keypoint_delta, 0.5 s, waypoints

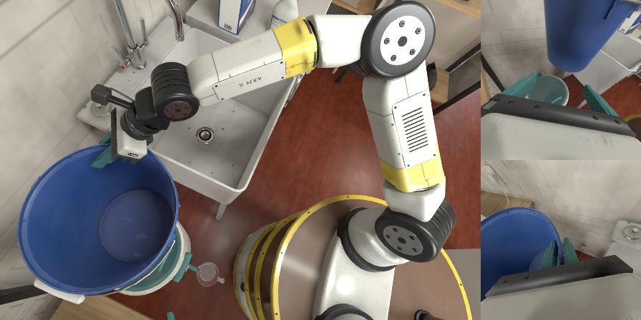R -243 522 200, -69 70 -21, -22 8 97, 17. L -121 645 -159, -33 51 79, 92 0 39, 110. Camera 1038, 13 92 38, 99 -14 0

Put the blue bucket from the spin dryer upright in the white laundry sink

R558428578495499515503497482 L500500500500500500500500500
